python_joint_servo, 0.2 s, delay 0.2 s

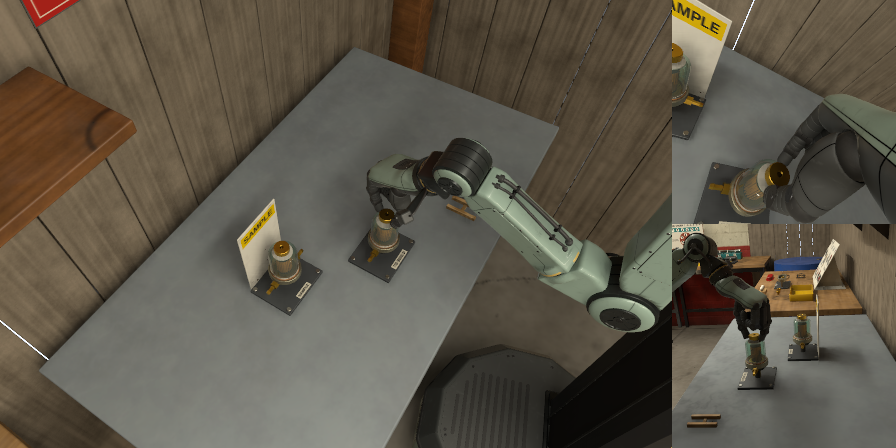R joints 10 -6 131 -16 -91 22, 483 -108 143, 0 0 -100, 80 -60 0, 17, tips 20 31 149, 20 78 150, 8 54 83, -13 50 75. Torso joints 766. Camera 414 504 974, 16 -55 -82, -96 -27 0
arm.servo_j([0.167, -0.106, 2.278, -0.280, -1.584, 0.390])
arm.gripper.move(0.017)
arm.move_thumb(0.020, 0.031, 0.149)
arm.move_index(0.020, 0.078, 0.150)
arm.move_middle(0.008, 0.054, 0.083)
arm.move_ring(-0.013, 0.050, 0.075)
torso.move(0.766)

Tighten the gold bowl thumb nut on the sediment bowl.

arm.servo_j([0.166, -0.105, 2.277, -0.281, -1.586, 0.391])
arm.gripper.move(0.008)
arm.move_thumb(0.000, 0.038, 0.149)
arm.move_index(0.040, 0.072, 0.150)
arm.move_ring(-0.013, 0.050, 0.074)
